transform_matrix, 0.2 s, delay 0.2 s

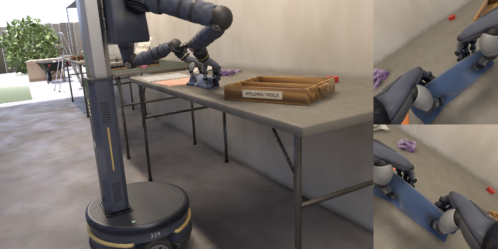R 422 -73 839, -3 21 -98, 99 15 1, 21, tips 16 32 124, 20 69 125, 4 67 125, -12 66 121, -28 64 109. L 425 51 833, -5 -20 -98, -98 20 0, 29, tips 16 -26 124, 21 -72 125, 4 -70 125, -13 -68 121, -28 -66 109. Base. Camera -418 -1678 1086, 39 89 -25, 91 -42 -8
right matrix: -0.149 0.988 -0.025 0.422 0.965 0.151 0.214 -0.073 0.215 0.008 -0.977 0.839; gripper: 0.021; thumb: 0.016 0.032 0.124; index: 0.020 0.069 0.125; middle: 0.004 0.067 0.125; ring: -0.012 0.066 0.121; little: -0.028 0.064 0.109
left matrix: -0.195 -0.980 -0.046 0.425 -0.958 0.201 -0.204 0.051 0.209 0.005 -0.978 0.833; gripper: 0.029; thumb: 0.016 -0.026 0.124; index: 0.021 -0.072 0.125; middle: 0.004 -0.070 0.125; ring: -0.013 -0.068 0.121; little: -0.028 -0.066 0.109
base: 0.000 0.000 0.000

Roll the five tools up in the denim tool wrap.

right matrix: -0.147 0.989 -0.027 0.421 0.966 0.150 0.211 -0.074 0.213 0.005 -0.977 0.832; gripper: 0.034; thumb: 0.015 0.023 0.125; index: 0.021 0.070 0.125; middle: 0.004 0.071 0.125; ring: -0.012 0.070 0.121; little: -0.028 0.073 0.109
left matrix: -0.196 -0.979 -0.048 0.426 -0.958 0.202 -0.202 0.051 0.207 0.006 -0.978 0.832; gripper: 0.015; thumb: 0.015 -0.026 0.124; index: 0.021 -0.069 0.125; middle: 0.004 -0.069 0.125; ring: -0.013 -0.070 0.121; little: -0.028 -0.072 0.109
